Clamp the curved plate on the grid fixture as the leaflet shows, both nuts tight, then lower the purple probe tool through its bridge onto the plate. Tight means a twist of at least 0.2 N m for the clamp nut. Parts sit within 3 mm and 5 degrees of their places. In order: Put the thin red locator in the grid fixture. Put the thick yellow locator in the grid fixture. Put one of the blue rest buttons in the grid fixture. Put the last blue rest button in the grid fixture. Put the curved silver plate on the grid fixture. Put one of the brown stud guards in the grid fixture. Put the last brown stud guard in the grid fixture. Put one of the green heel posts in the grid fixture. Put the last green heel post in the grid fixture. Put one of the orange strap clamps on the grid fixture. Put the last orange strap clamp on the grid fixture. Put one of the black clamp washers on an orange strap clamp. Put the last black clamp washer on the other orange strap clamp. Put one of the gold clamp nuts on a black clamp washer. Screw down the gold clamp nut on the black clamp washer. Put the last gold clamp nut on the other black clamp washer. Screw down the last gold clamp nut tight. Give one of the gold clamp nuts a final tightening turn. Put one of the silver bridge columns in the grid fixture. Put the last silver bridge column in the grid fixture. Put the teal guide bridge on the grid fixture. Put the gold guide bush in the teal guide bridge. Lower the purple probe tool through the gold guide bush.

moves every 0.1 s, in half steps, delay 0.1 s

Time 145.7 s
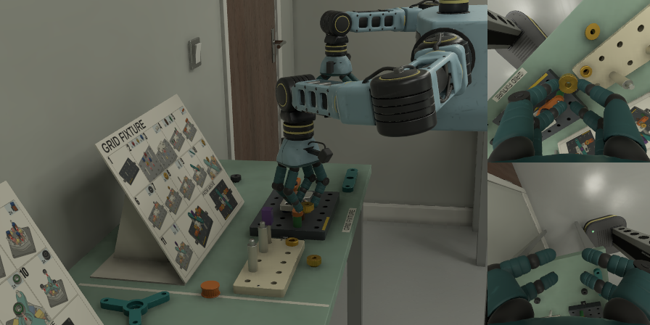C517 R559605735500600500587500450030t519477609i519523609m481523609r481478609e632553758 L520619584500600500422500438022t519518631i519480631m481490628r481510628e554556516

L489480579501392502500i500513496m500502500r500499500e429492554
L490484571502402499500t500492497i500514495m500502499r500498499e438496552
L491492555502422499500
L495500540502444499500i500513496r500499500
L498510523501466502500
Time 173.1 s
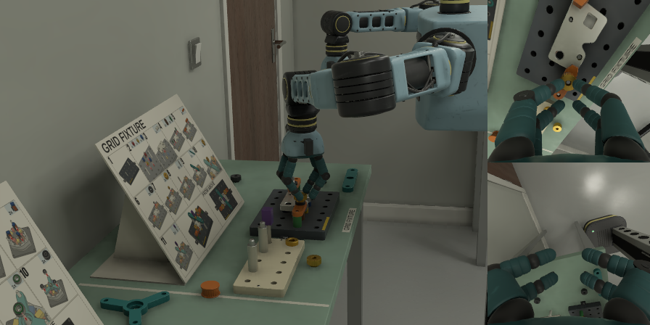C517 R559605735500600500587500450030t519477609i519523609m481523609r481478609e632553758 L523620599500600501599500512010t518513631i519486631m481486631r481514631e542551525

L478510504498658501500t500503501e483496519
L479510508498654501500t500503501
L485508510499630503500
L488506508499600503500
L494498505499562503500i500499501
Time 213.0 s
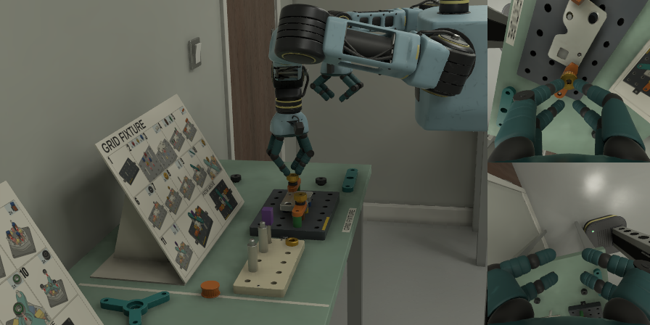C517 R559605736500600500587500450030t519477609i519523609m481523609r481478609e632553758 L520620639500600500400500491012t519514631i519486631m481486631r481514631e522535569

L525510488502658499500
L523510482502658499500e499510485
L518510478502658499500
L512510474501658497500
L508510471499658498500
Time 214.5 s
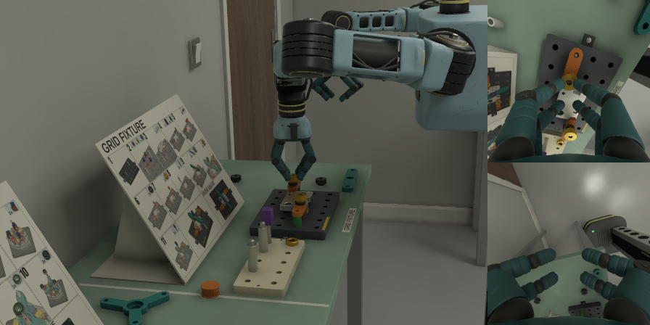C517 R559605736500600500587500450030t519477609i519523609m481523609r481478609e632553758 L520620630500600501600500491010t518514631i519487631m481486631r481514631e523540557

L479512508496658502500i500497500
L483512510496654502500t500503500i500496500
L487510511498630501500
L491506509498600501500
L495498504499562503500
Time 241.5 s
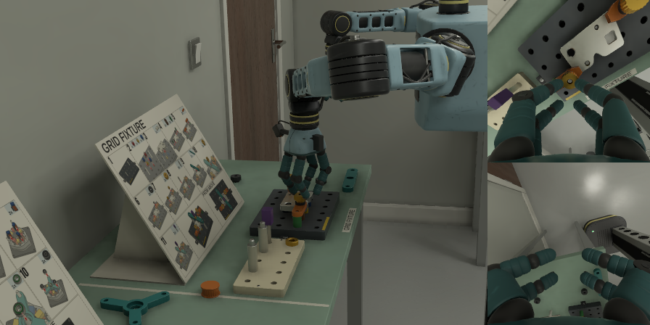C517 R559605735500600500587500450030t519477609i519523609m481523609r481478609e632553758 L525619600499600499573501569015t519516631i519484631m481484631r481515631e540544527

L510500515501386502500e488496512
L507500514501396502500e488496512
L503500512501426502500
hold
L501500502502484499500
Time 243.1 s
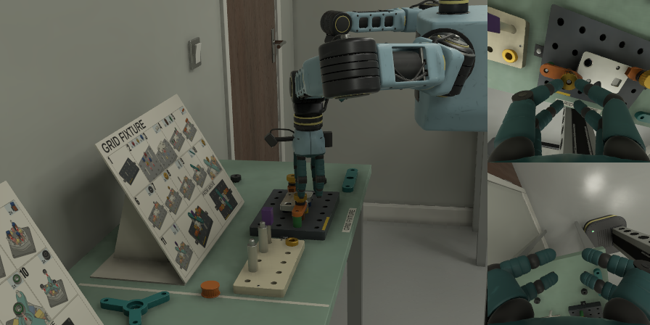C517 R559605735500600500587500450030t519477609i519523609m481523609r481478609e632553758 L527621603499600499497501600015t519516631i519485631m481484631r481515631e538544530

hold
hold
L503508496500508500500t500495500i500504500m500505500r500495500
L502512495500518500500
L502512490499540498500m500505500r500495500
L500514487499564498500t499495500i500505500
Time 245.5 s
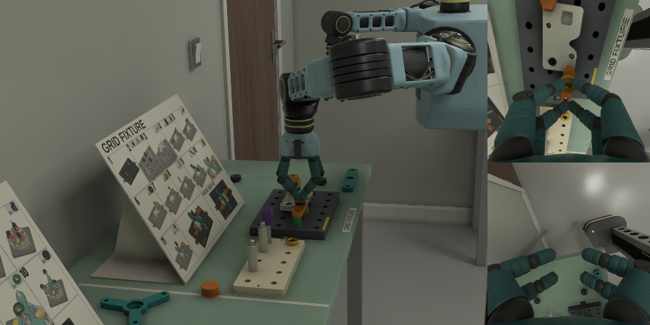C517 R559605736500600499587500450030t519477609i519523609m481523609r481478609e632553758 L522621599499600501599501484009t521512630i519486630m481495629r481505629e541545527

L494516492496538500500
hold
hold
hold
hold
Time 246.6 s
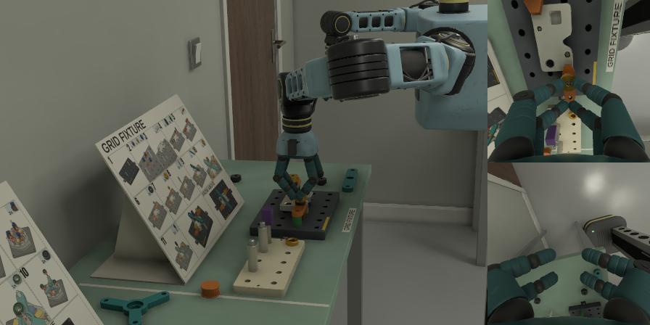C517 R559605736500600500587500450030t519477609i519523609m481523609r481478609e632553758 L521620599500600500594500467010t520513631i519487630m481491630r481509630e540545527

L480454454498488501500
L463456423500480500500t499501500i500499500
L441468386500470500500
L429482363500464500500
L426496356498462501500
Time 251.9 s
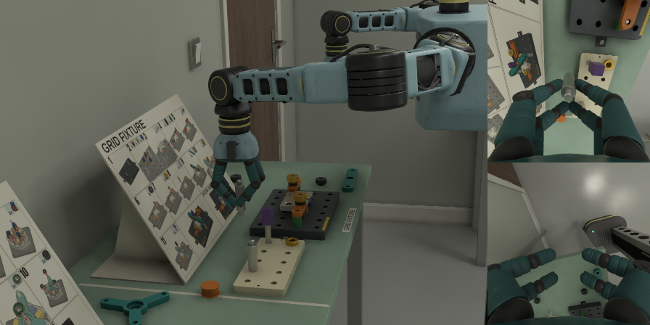C517 R559605735500600500587500450030t519477609i519523609m481523609r481478609e632553758 L488611574501600499597499477013t519514631i519485631m481494628r481507628e544546524

L510524655501582502500
L552538648501578502500
L582544629501570502500
L596548607503558501500
L588544575503544501500
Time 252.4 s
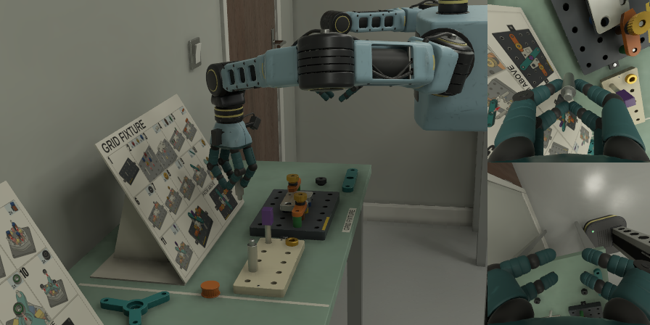C517 R559605735500600500587500450030t519477609i519523609m481523609r481478609e633553758 L488615604500600498571499430013t519514631i519485631m481494628r481507628e529543542

L568538549503530501500
L541532525
L520526510
L508518503e496504506
L504512500e498498505
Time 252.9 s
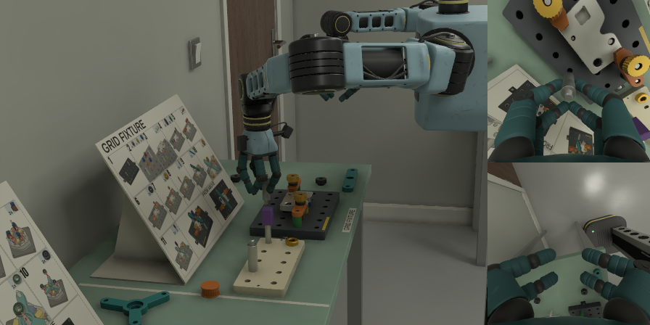C517 R559605735500600500587500450030t519477609i519523609m481523609r481478609e633553758 L501623615499600499554500416013t519514631i519485631m481494628r481507628e526546547

hold
hold
hold
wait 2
L503500496
L505504497
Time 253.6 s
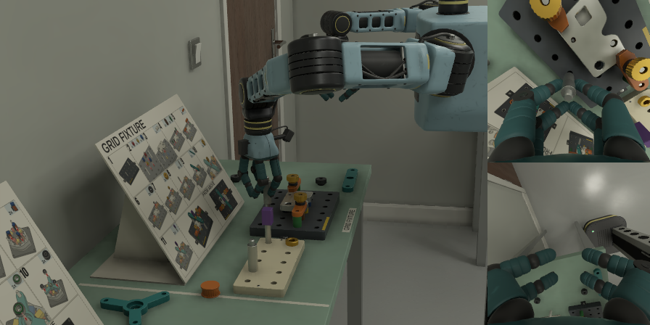C517 R559605735500600500587500450030t519477609i519523609m481523609r481478609e633554758 L501625616499600499554500416013t519514631i519485631m481494628r481507628e526545547

L505508497
L504512498
L502510499
L502508499
L502504499
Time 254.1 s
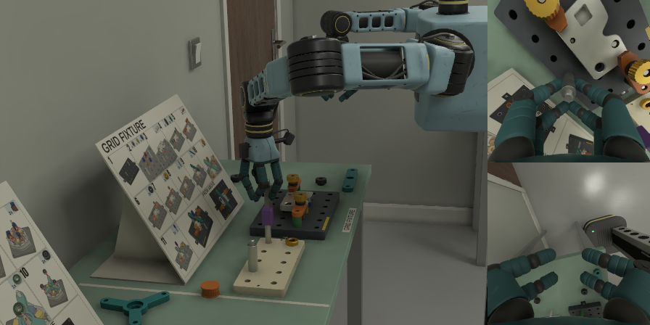C517 R559605735500600500587500450030t519477609i519523609m481523609r481478609e633554758 L501627615499600499554500416013t519514631i519485631m481494628r481507628e526546547

hold
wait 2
L501504497
L501510497
L501512497
L502510499
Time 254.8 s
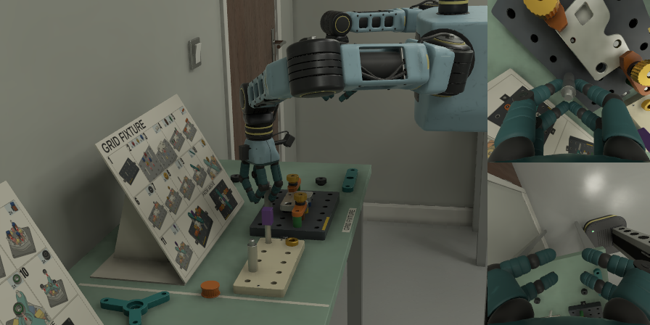C517 R559605735500600500587500450030t519477609i519523609m481523609r481478609e633554758 L501628615499600499554500416013t519514631i519485631m481494628r481507628e526547548

hold
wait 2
Lt500496498i500507497m500502499r500498499
L502498499t500501500i500500501m500499500r500499500
Lt500502500i500498500m500498500r500502500
L502494499t500504500i500496500m500496500r500504500
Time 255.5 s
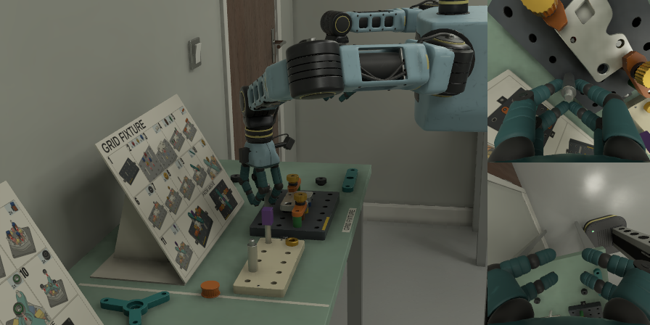C517 R559605735500600500587500450030t519477609i519523609m481523609r481478609e632554758 L501629615499600499554500416014t519515631i519485631m481493628r481507628e526547548

L501482497t500506500i500493499m500491501r500509501
L501464497t500506500i500495500m500489502r500511502
L503440496t500503500m500490502r500510502
L503420496m500493502r500507502
L501390484500492500500i500499500
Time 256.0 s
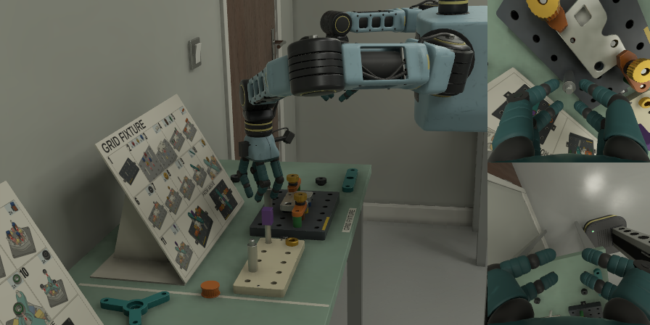C517 R559605735500600500587500450030t519477609i519523609m481523609r481478609e633554758 L501625615499600500554500416027t519522631i519479631m481483630r481517629e526546547

L500370464499480498500
L499374425499458498500e547462437
L496394386499438498500m500499500e564478416
L494432354500420500500r500501500e579502402
L492468333500410500500e589526399
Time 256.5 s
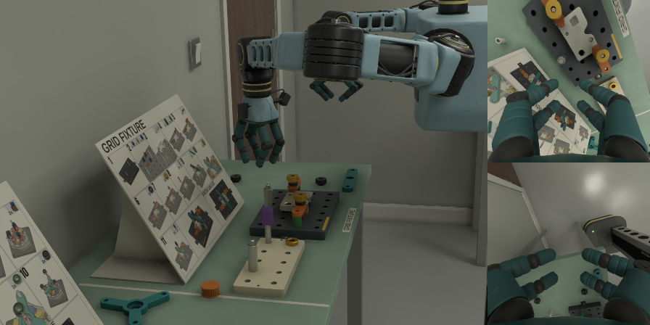C517 R559605736500600499587500450030t519477609i519523609m481523609r481478609e633553758 L501601606499600500569501428028t519522631i519478631m481479631r481521631e534539537

L493502325499406498500
L493524324499404498500
L493542325499404498500
L493554330497406499500
L495564338497412499500
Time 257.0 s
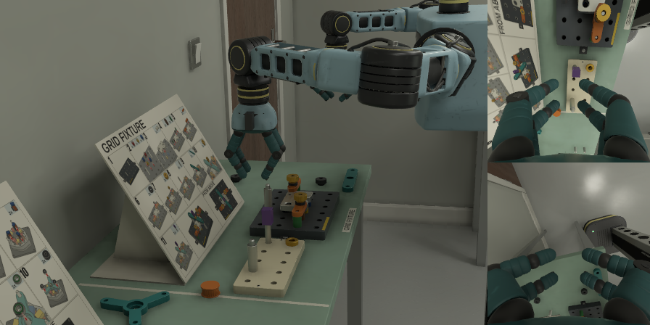C517 R559605735500600500587500450030t519477609i519523609m481523609r481478609e633553758 L498600572499600501599501484028t519522631i519478631m481478631r481522631e553547517

L496566353497420499500
L497562384497436499500
L498554417498454501500
L499542452496474502500
L502532477
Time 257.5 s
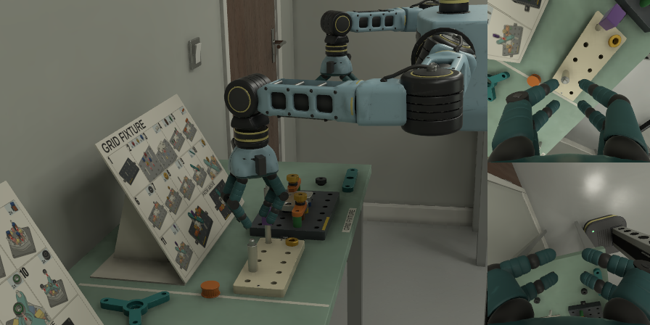C517 R559605735500600500587500450030t519477609i519523609m481523609r481478609e632553758 L497613545500600501594500535028t519522631i519478631m481478631r481522631e566555511

L503520492498496501500
L504514498
hold
hold
hold
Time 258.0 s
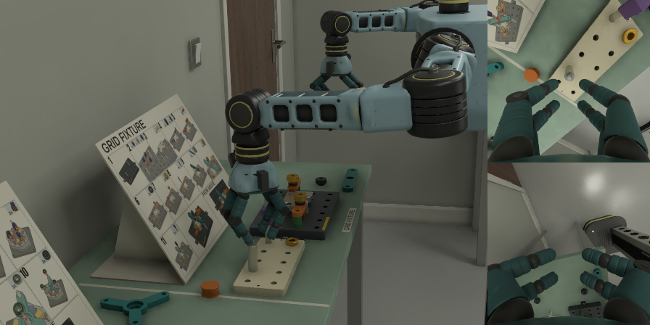C517 R559605735500600500587500450030t519477609i519523609m481523609r481478609e632553758 L497617542500600500592500540028t519522631i519478631m481478631r481522631e567555511

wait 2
L503502501
L503506501
L503522501
L502538499
L500550500
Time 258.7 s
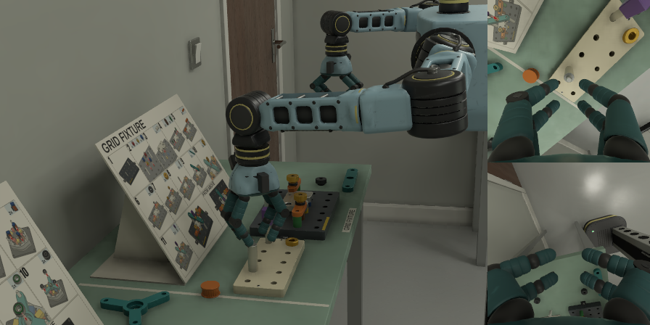C517 R559605735500600500587500450030t519477609i519523609m481523609r481478609e632553758 L497619542500600500592500540028t519522631i519478631m481478631r481522631e567555511

L502554499
L502546499
L502536499
L502520499
L503510501
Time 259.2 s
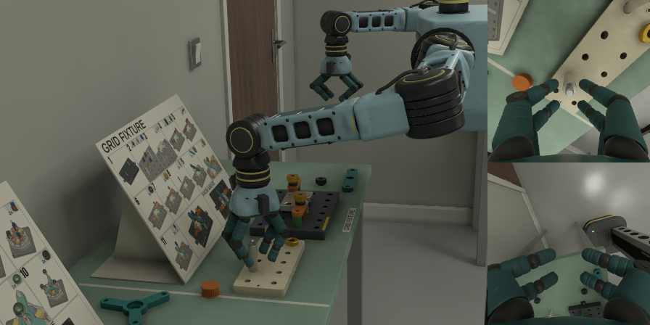C517 R559605735500600500587500450030t519477609i519523609m481523609r481478609e632553758 L497629542500600500592500540028t519522631i519478631m481478631r481522631e565555512

hold
hold
hold
Lt500495500i500505500m500505500r500495500
L504500500t500490500m500509500r500491500
Lt500496500i500505500m500504500r500496500
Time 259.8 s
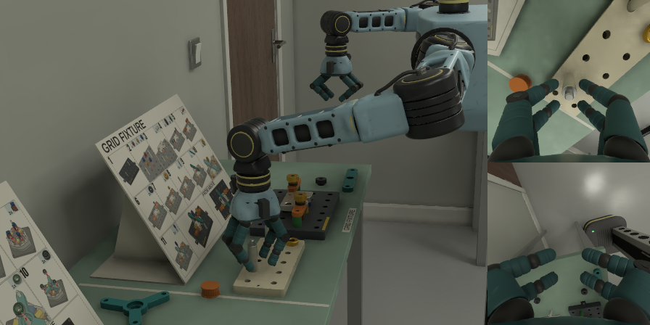C517 R559605735500600500587500450030t519477609i519523609m481523609r481478609e632553758 L497630542500600500592500540026t519521631i519479631m481479631r481521631e565555512

Lt500496500i500505500m500504500r500496500
Lt500501500i500505500m500503500r500497500
L502500499t500499500i500502500m500502500r500499500
Lt500496498i500506497m500506498r500495498
L503498501t500492497i500510495m500510496r500491496
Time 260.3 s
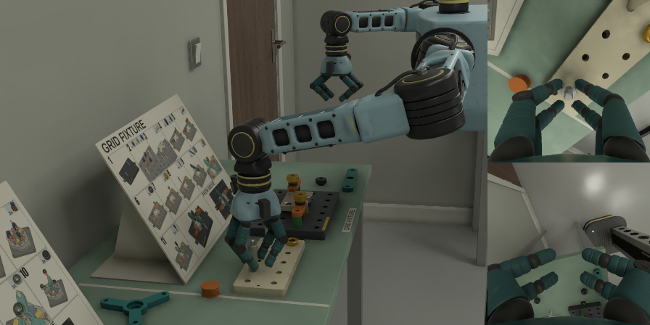C517 R559605735500600500587500450030t519477609i519523609m481523609r481478609e632553758 L497630542500600500592501540016t519516631i519484631m481486631r481514631e565556512

L503486501t500492497i500512495m500510496r500490496
L504472503t500492497m500507497r500492497
L508458512500498500500t500492497
L518448527500496500500i500512496
L534440557500492500500
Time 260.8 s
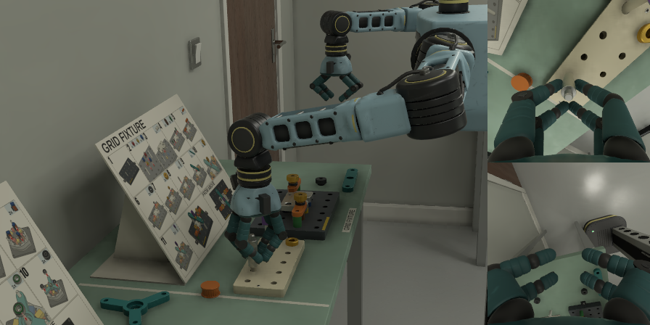C517 R559605735500600500587500450030t519477609i519523609m481523609r481478609e632553758 L497627542500600500592501540013t519514630i519485630m481494628r481507628e566556511

L551436587500488500500
L566438613502484499500
L574442626502482499500
L578448633502480499500
L581454636501480497500
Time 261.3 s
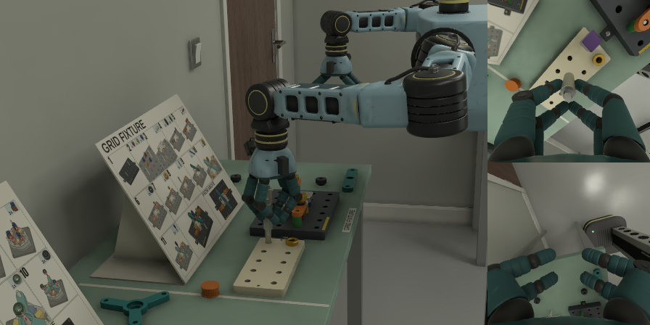C517 R559605735500600500587500450030t519477609i519523609m481523609r481478609e632553758 L507615559499600500588501548013t519514630i519485631m481494628r481507628e567555511

Re500502500 L583462640501480497500e430468529
L584470642501480497500e414456544
L584480642502480499500e402446563
L586492641502480499500e393444578
L585512639502480499500e387446601
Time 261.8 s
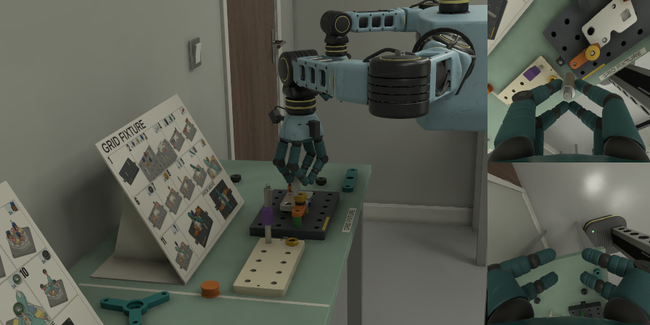C517 R559605735500600500587500450030t519477609i519523609m481523609r481478609e632553758 L523607588499600499580501560013t519514630i519485631m481494628r481507628e552548518

L582530634502482499500e387460617
L570556613504484498500e404480618
L554572585504488498500
L534574552504492498500
L521564525
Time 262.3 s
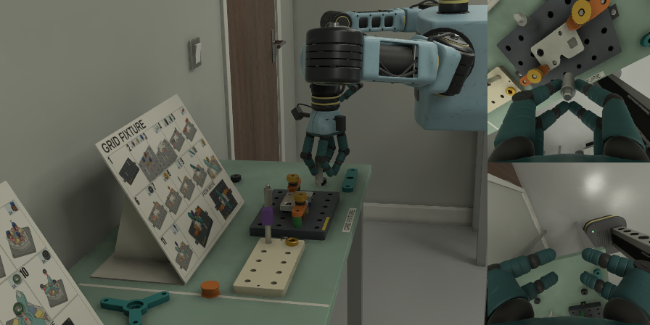C517 R559605736500600500587500450030t519477609i519523609m481523609r481478609e632553758 L538615613499600498572502569013t519514630i519485631m481494628r481507628e531541540

L511546508
L504532500
L502518499
L502510499
hold
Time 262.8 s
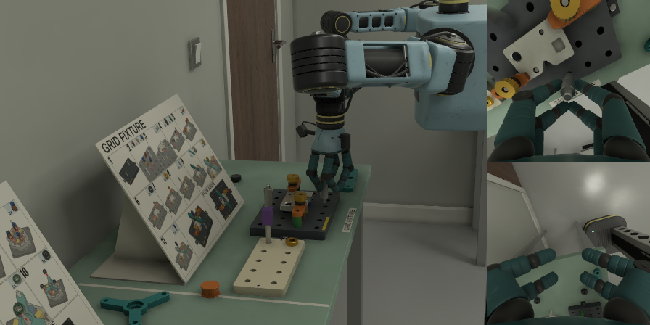C517 R559605735500600500587500450030t519477609i519523609m481523609r481478609e632553758 L540624616500600499571501570013t519514630i519485631m481494628r481507628e527545546

hold
hold
L502500499
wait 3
L503500496
L503504496
L503508496
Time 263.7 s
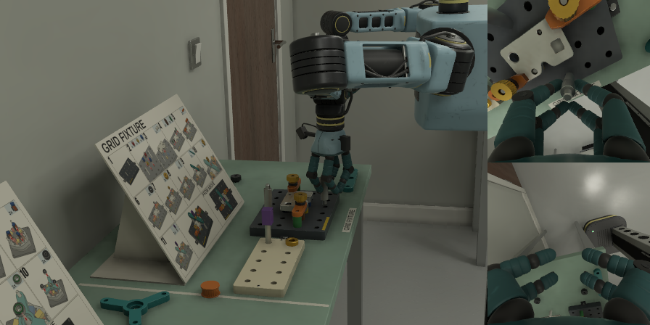C517 R559605735500600500587500450030t519477609i519523609m481523609r481478609e632553758 L540625617500600499571501570013t519514630i519485631m481494628r481507628e527545546

L503510496
L501510497
L502508499
hold
L502502499
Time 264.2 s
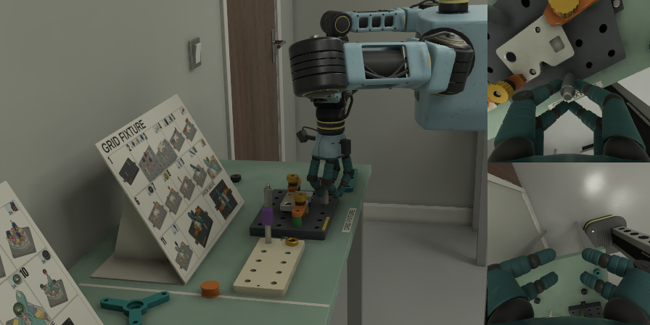C517 R559605735500600500587500450030t519477609i519523609m481523609r481478609e632553758 L540627616500600499571501570013t519514630i519485631m481494628r481507628e527546546

hold
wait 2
L501504497
L501508497
L501510497
L502510499
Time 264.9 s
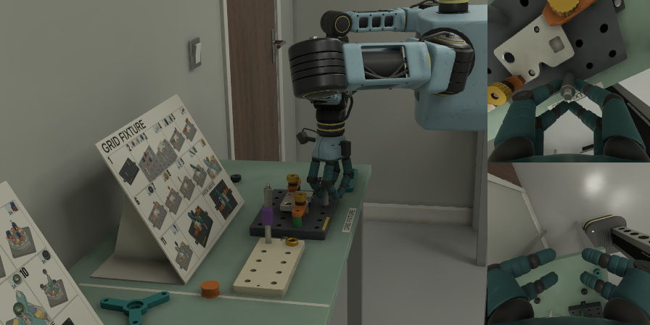C517 R559605735500600500587500450030t519477609i519523609m481523609r481478609e632553758 L540628616500600499571501570013t519514630i519485631m481494628r481507628e527547546

hold
hold
hold
L501500497t500496499i500506498m500502499r500498499
Lt500501500i500501500m500499500r500499500
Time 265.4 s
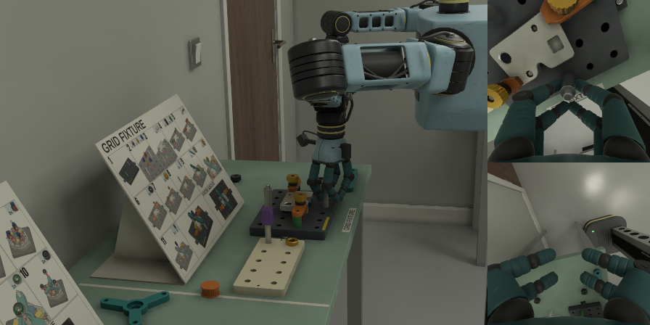C517 R559605735500600500587500450030t519477609i519523609m481523609r481478609e632553758 L540629616500600499571501570013t519514630i519485631m481494628r481507628e526547546

L501498497t500502500i500498500m500498500r500502500
L502496499t500504500i500496500m500496500r500504500
L502484499t500506500i500493500m500490501r500510501
L502468499t500507500m500489502r500511502
L502450499t500503500m500490502r500510502
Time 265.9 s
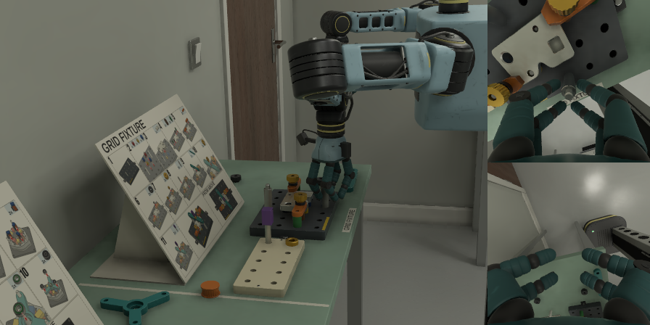C517 R559605735500600500587500450030t519477609i519523609m481523609r481478609e632553758 L540628616499600499571501570024t519520630i519480631m481487629r481513628e527547546

L504434500t500501501i500499500m500493502r500507502e510464489
L506414508500506500500
L510402524500514500500r500503501
L520412555500530500500
L528438586499546498500
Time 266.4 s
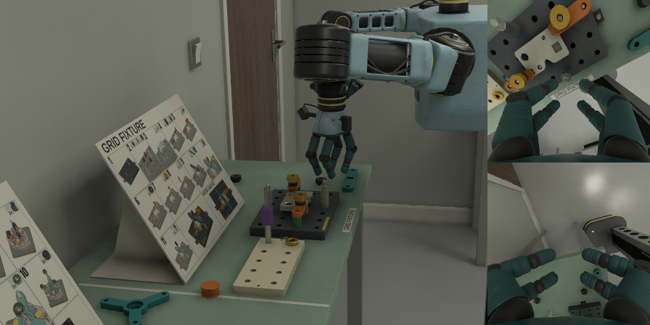C517 R559605735500600500587500450030t519477609i519523609m481523609r481478609e632553758 L541612619499600500574501567029t519522631i519478631m481478631r481522631e528540545

L539478617499562498500m500499500
L546510636499572498500e463498667
L549538643500574500500e473514675
L549558643502576499500e489528670
L549570638502574499500
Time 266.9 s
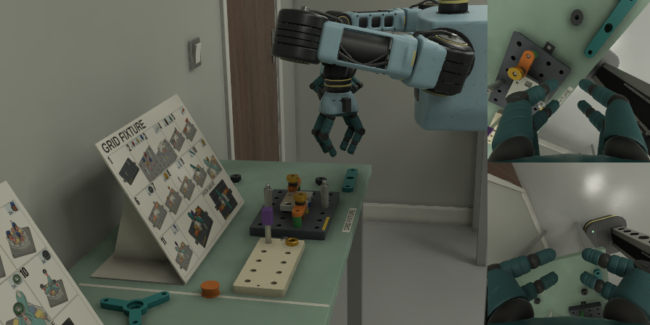C517 R559605736500600500587500450030t519477609i519523609m481523609r481478609e632553758 L548611643499600498596501529029t519522631i519478631m481478631r481522631e522536572

L546578631504572498500
L541580618504564500500
L535576601504554500500
L527564574504540500500
L518552547504526500500
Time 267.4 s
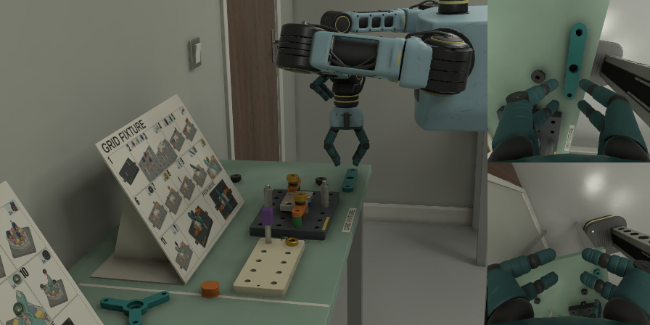C517 R559605736500600500587500450030t519477609i519523609m481523609r481478609e632554758 L556626668500600498599500484029t519522631i519478631m481477631r481522631e525546602

L511538523504514500500
L506528508
L503518501
L502512499
hold
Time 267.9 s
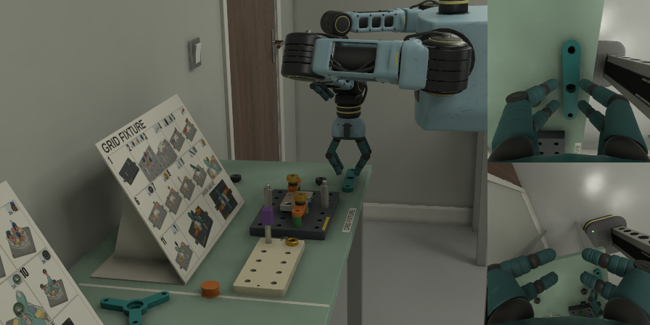C517 R559605735500600500587500450030t519477609i519523609m481523609r481478609e632554758 L558633673500600499597500475029t519522631i519478631m481477631r481522631e527552608

L501502497
hold
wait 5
L500498496
hold
hold
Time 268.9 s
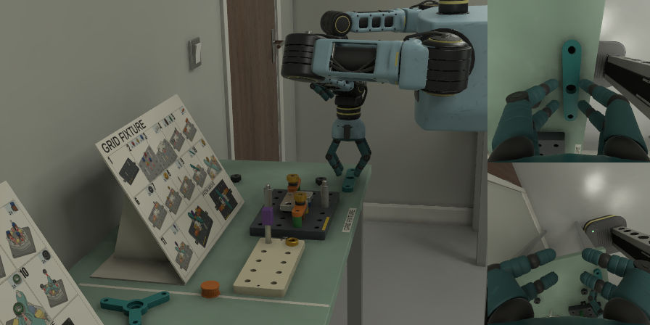C517 R559605736500600500587500450030t519477609i519523609m481523609r481478609e632554758 L558634673500600500597500475029t519522631i519478631m481477631r481522631e527552608

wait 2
L505502496t500505500i500495500m500495500r500505500
L508508494
L507518492i500496500
L506526495
L503528496
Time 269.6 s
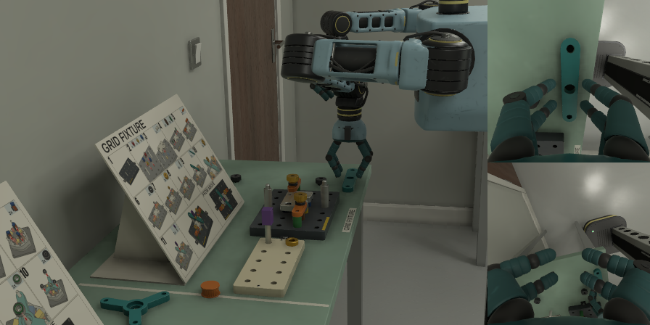C517 R559605736500600500587500450030t519477609i519523609m481523609r481478609e632554758 L559635672500600500597500475037t519527631i519473631m481473631r481526631e527552608

L503522496
L501514497
hold
hold
hold
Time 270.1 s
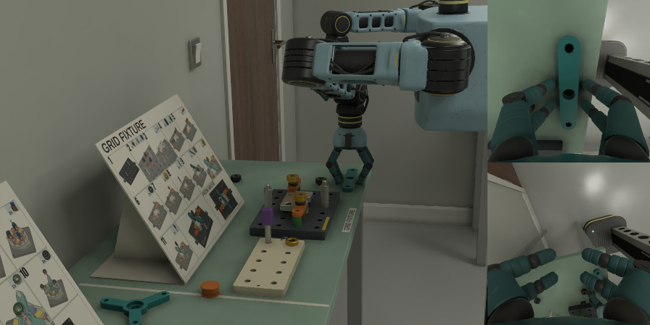C517 R559605735500600500587500450030t519477609i519523609m481523609r481478609e632554758 L559639672500600500597500475038t519527631i519473631m481473631r481527631e527555609

Lt500495500i500505500m500510500r500495500
L499502498
Lt500494500i500505500m500505500
Lt500494500i500505500r500495500
L501504497t500495500i500505500r500495500
Li500504500r500498500
